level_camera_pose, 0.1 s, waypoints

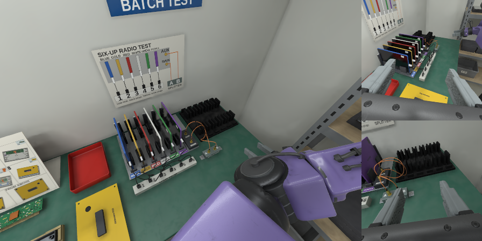R 334 579 363, -36 34 87, 92 -1 39, 66. L -384 347 21, 62 29 73, 72 18 -67, 94. Base. Head -42 47. Camera 1533, 0 73 68, 100 0 0
R583645341464534587592499539066 L404587255562529573572518433094 B500500500 E500500

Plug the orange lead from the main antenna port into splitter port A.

done
